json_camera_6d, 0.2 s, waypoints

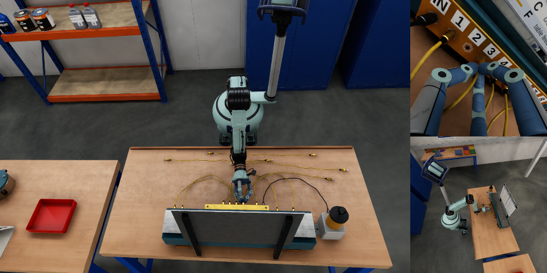R 185 310 1337, 2 87 -49, -99 -4 -11, 1, tips 0 -9 147, 7 4 146, -8 5 146. Base. Camera 1310, -10 -62 -78
{"arm": {"position": [0.185, 0.310, 1.337], "rotation": [0.117, -0.492, -0.863, -0.993, -0.041, -0.111], "gripper": 0.001, "thumb": [0.000, -0.009, 0.147], "index": [0.007, 0.004, 0.146], "middle": [-0.008, 0.005, 0.146]}, "base": [0.000, 0.000, 0.000]}

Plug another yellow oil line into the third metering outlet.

{"arm": {"position": [0.185, 0.308, 1.339], "rotation": [0.117, -0.491, -0.864, -0.993, -0.040, -0.112], "gripper": 0.019, "thumb": [0.000, -0.017, 0.147], "index": [0.015, 0.009, 0.147], "middle": [-0.015, 0.008, 0.147]}, "base": [0.000, 0.000, 0.000]}
